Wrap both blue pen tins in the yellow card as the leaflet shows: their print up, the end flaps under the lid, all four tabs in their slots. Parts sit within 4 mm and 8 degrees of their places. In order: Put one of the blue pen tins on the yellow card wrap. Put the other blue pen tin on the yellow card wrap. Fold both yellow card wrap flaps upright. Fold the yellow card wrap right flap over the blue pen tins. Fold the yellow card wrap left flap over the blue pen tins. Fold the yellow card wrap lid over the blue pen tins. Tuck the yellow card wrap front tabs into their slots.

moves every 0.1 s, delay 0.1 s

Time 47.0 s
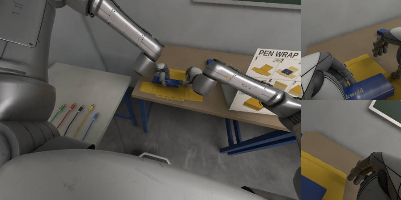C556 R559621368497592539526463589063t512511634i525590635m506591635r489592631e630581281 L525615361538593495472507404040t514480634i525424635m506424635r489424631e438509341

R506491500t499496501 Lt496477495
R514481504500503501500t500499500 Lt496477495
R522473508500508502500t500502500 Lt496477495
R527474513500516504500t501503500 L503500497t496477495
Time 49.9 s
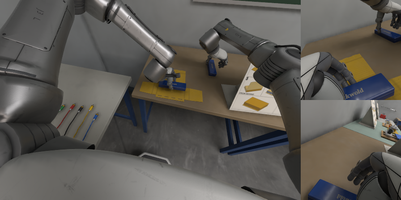C556 R611618404513594530598493480063t512511634i525590635m506591635r489591631e602556311 L535619357538593497478506403040t514480634i525424635m506424635r489424631e449514343

R500512498t500501500i500499500m500499500 L499508499t494478495
R499508498t500507500i500496500m500498500 L500505499t494478495
R499504498t500501500i500498500m500497500r500498500 L500503499t496486498i500507499m500504499r500502500
Rt501504500i500494500m500494500r500495500 Lt499498500i500501500m500501500r500501500
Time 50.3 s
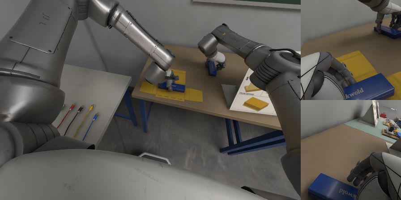C556 R611623404513594530598493480055t513516634i525586635m506587635r489588631e601558310 L535623357538593497477506403040t514480634i525424635m506424635r489424631e450517344

Rt501505500i500495500m500492500r500492500 L499500499t500501500i500499500m500499500r500499500
Rt501509500i500495500m500495500r500495500
Rt501504500i500495500m500495500r500495500 Li500499500m500499500r500499500
Rt500499500i500495500m500499500r500496500 Lt500500499i500499500m500499500r500498500
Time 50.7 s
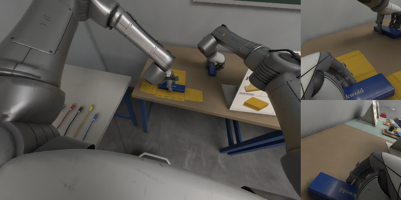C556 R611623404513594530598493480043t514521634i525580635m506580636r489581631e601558311 L535623357538593497477506403044t513482634i525422635m506423635r489423631e450517344

Rt500506499i500497500m500498500r500495500 Lt499503500i500496500m500496500r500496500
Rt501516497i500495499m500496499 Lt499505500i500493500m500492500r500491500
Rt502525494i499491498m500494498 Lt499504500r500493500
Rt502523495r500497499 Lt500500501
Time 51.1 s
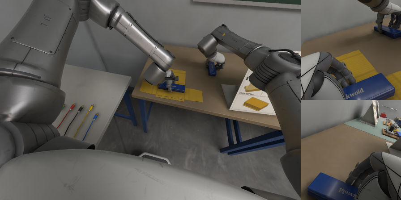C556 R611623404513594530598493480041t514521634i525578636m506579636r489578632e601558311 L535623357538593497477506403053t513486634i525417635m506417636r489416631e450517344

R500497498t502523495i499488498m500493498r500496499 L499493499t500498500e501494498
R500494498t502523495i499488497 L496480499i500499500e497482494
R499489498t502523495 L488469500501502500500e485473491
R499483498t502523494 L471466501503506502500e470468487
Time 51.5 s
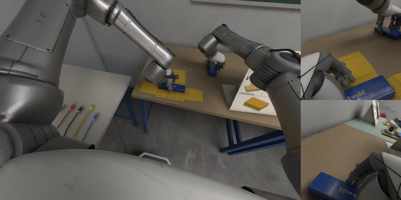C556 R611622403513594530598493480040t514522634i524578635m506578635r489578632e601557310 L533617357538593497477506403054t513485634i525415635m506414636r489414631e446510341

R499481498t502523494 L456470503505511504500e458468483
R498483499t502523495 L449477504507516505500
R499487499t502523495 L446483504509519506500e438490481
R500493499t502523495 L445488503510521507500e431502480
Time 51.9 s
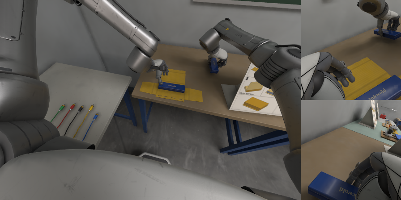C556 R611615404513594531598493480040t514522634i524578635m506578635r489578632e603553310 L515606359532595499458513410054t513484634i525414635m506414636r489414631e423500334

Rt502523495 L444491504510522507500e435504475
Rt502523494 L444493504510522507500e447499471
R500498498t502523494 L446494503510520507500e463490471
Rt502523494 L451494503508517506500e481481475
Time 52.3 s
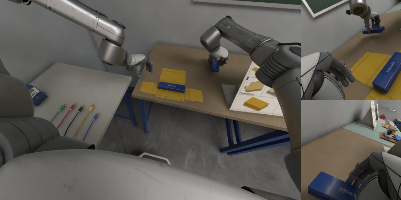C556 R612614404513594530598493480040t514522634i524578635m506578635r489578632e603553310 L490602361522597506430520432054t513485634i525414635m506414636r489414631e398499321

Rt501523495 L459496503506513505500e494478481
Rt501523495 L469497503504509503500
Rt501523495 L479498501501505503500
Rt501523495 L490499500500502502500
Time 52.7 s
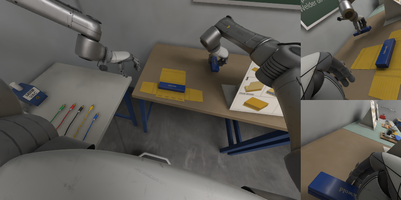C556 R612614404513594530598493480040t514522634i524578635m506578635r489578632e603553310 L473601363519598511418522447054t513485634i525414635m506414636r489414631e394493313

Rt501523494 L498499499
Rt501523494
Rt501523495
Rt501523495
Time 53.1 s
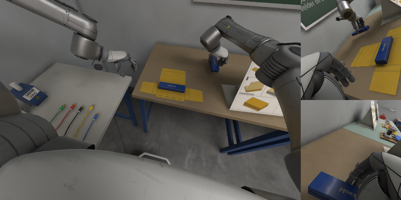C556 R611614404513594530598493480040t514522634i524578635m506578635r489578632e603553310 L472601363518598511417521448054t513485634i525414635m506414636r489414631e394492313

Rt501523495
R501499498t501523495 L501499499
Rt501523495
R501499498t501523494 L501499499
Rt501523494
Rt501523495
R500498498t501523495
R493492492t501523495
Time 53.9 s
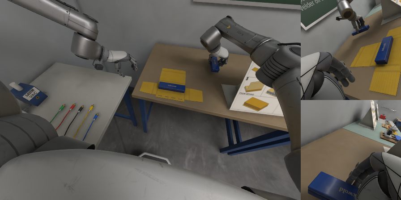C556 R612614403513594530598493480040t514522634i524578635m506578635r489578632e603553310 L472601363518598511417521448054t513485634i525414635m506414636r489414631e395492313

R483485484t501523495
R472483476500495500500t501523495
R463486469500488501500t501523494
R460490465500481501500t501523494r500496499
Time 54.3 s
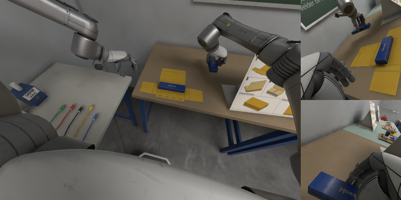C556 R600608394510594532599493488040t514522634i524578635m506578635r489578632e611549306 L472601363518598511417521448054t513485634i525414635m506414636r489414631e395492313

R460493464499476501500t501523494e525497483
R461496465499473500500t501523495e524498483
R463497468499472500500t501523495e522499484
R464497469499471501500t501523495e519496484
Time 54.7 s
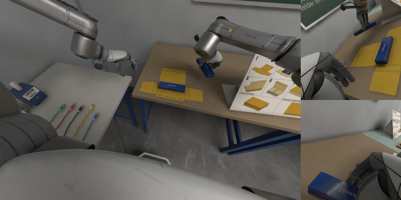C556 R582606380498594534596492527040t514522634i524578635m506578635r489578631e622547298 L472601363518598511417521448054t513485634i525414635m506414636r489414631e395492313

R465498470499471501500t501523494e517495485
R465499470499471501500t501523494e515496486
R466499470499471501500t501523494e514498487
R465500470499471501500t501523495
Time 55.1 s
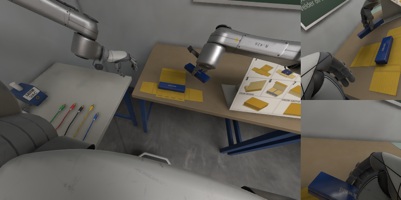C556 R566606367484594529575493565040t514522634i524578635m506578635r489578631e629545292 L472601363518598511417521448054t513485634i525414635m506414636r489414631e395492314

R464500469499471501500t501523495
R462501468499471501500t501523495
R460502466500471500500t501523494
R459504465500475500500t501523494i500489498
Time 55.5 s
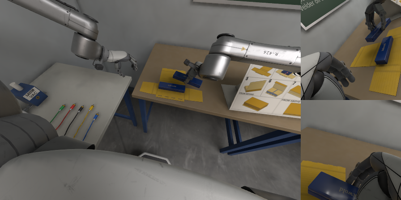C556 R549607354474595519541493591040t514522634i524578635m506578635r489578631e632545289 L472601363518598511417521448054t513485634i525414635m506414636r489414631e395492314

R459507465499480501500t501523494
R462511468499487501500t500523495
R467514473t500523495
R477517481500499501500t500523495
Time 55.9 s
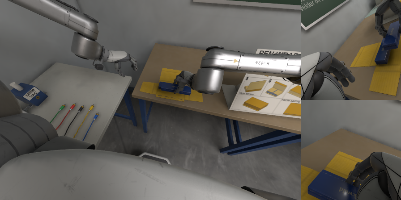C556 R533612340470595513522494597040t514522634i525578635m507578635r489578631e627550294 L472601363518598511417521448054t513485634i525414635m506414636r489414631e395492314

R488518489t500523495
R496512494t501523495
R499504497t501523495
Rt500522495
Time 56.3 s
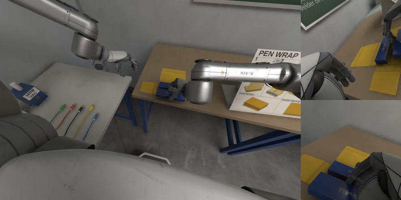C556 R529618337470594513522494597040t514522634i525578635m507578635r489578631e624555296 L472601363518598511417521448054t513485634i525414635m506414636r489414631e395492314

Rt500522495
Rt500522495
Rt501522495
Rt501522495
R501499500t501522495
Rt501522495
Rt501522495
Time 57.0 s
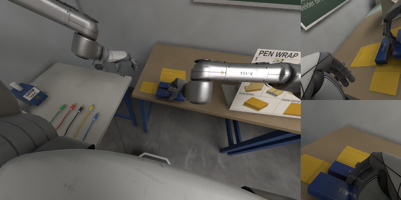C556 R530617338470594513522494597040t514522634i525578635m507578635r489578631e624555296 L472601363518598511417521448054t513485634i525414635m506414636r489414631e395492314

Rt501522495
Rt501522495
R500502498t501523495
R500508498t501523495
R500512499t501522495
R501511499t501522495
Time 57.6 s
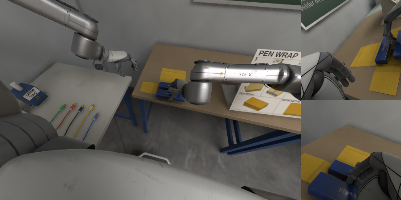C556 R529620338470594513522494597040t514522634i525578635m507578635r489578631e624557296 L472601363518598511417521448054t513485634i525414635m506414636r489414631e395492314

R501508499t500514497i499493499m500496499r500498499
Rt500502500i500499500m500499500r500499500
Rt500499500i500501500m500501500r500501500
hold
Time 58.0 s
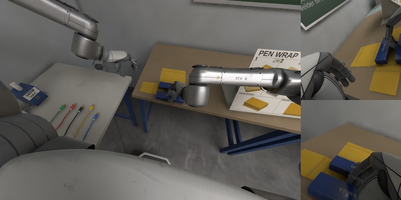C556 R529623338470594513522494597043t514520634i525579635m507579635r489579631e624559296 L472601363518598511417521448054t513485634i525414635m506414636r489414631e395492314

Rt500500499i500501500m500501500r500501500
R501500499500499500500t500499500i500501500m500501500r500501500
Rt499497500i500504500m500504500r500504500
Rt499496500
Rt500498500i500502500m500502500r500503500
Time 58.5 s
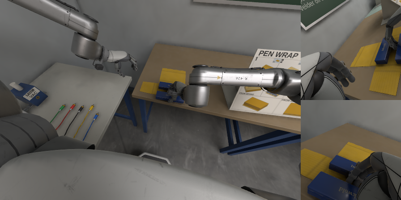C556 R530623338470594512521494598048t513518634i525582635m507582635r489582631e624559296 L472601363518598511417521448054t513485634i525414635m506414636r489414631e395492314

Rt500501500
R500498497504501498500t500501500
R500495495514502493500t500501500
R499492494520502490500
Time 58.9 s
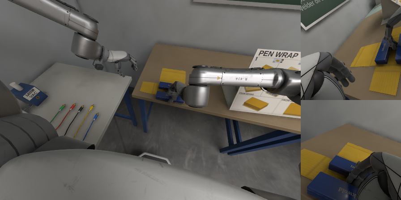C556 R530623337472594518522488597049t513517634i525583635m507583635r489584631e622560297 L472601363518598511417521448054t513485634i525414635m506414636r489414631e395492314

R497493494518501492500e480498516
R497495495513500494500t500501500e465457529
R500497502508498496500e465440528
R502498510504497497500e477450515
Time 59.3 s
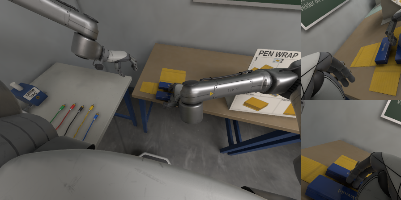C556 R529620337482590540520463591049t513518634i525583635m507583635r489584631e610547307 L472601363518598511417521448054t513485634i525414635m506414636r489414631e395492314

R503499514501496498500e482458508
R502499514500495498500e472450509
R495502508499493499500e437431515
R498500506499494499500e410422512
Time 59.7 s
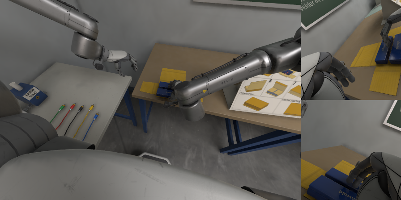C556 R529620343481589541512461591049t513518634i525583635m507583635r489584631e593523312 L472600363518598511417521448054t513485634i525414635m506414636r489414631e395492313

R498496500498495498500e478472500
R501490497498496497500e568530485
R512483499497496498500e576527477
R517477501497494499500e542491476
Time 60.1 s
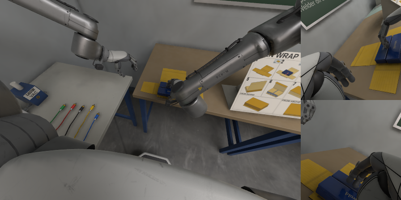C556 R530618343481591536504464593049t513518634i525583635m507583635r489584631e604522307 L473601363518598511417521448054t513485634i525414635m506414636r489414631e397492314

R514476503495493499500
R516479507493493499500
R527483513491492500500
R536487518490492500500e527475467
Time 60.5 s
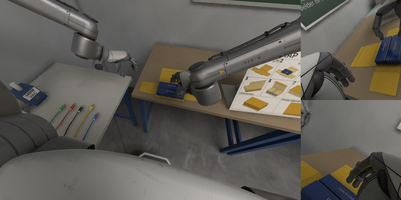C556 R537609346479594526493472596049t513518634i525583635m507583635r489584631e614508296 L472601363518598511417521448054t513485634i525414635m506414636r489414631e396492314

R528491513493495501500e518488478
R511495504
R501498500500500500500
hold
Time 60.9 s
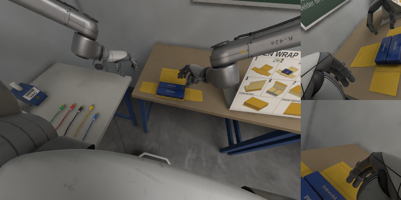C556 R545607350477596517488480597049t513518634i525583635m507583635r489584631e618504290 L472601363518598511417521448054t513485634i525414635m506414636r489414631e395492314

hold
hold
R491509484505507501500
R480517471510514502500
